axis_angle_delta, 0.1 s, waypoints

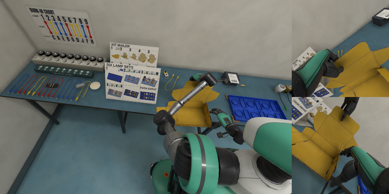R 390 -65 916, 39 11 -91, 88 24 41, 96, tips 15 -12 123, 20 96 126, 4 106 125, -13 107 121, -28 105 102. L 560 82 1047, 5 0 -100, -100 -6 -5, 0, tips 15 -44 123, 19 -56 125, 5 -58 122, -13 -57 121, -29 -58 109. Base. Camera -83 385 1746, 58 4 -82, 13 -99 5

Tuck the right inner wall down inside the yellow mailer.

right position: -0.2 0.4 -0.3; rotation: -0.21 0.98 0.01 0.3; thumb: 0.0 0.0 0.0; index: 0.1 0.1 0.0; middle: -0.1 -0.1 0.1; little: -0.1 0.0 -0.1
left position: 0.0 -0.1 -0.3; rotation: -0.18 -0.97 -0.15 0.1; thumb: 0.3 -2.1 -1.0; index: 0.1 2.0 -0.9; middle: 0.0 0.3 -0.1; ring: 0.1 0.4 -0.1; little: 0.0 0.1 0.0
base: 0.0 0.0 0.0
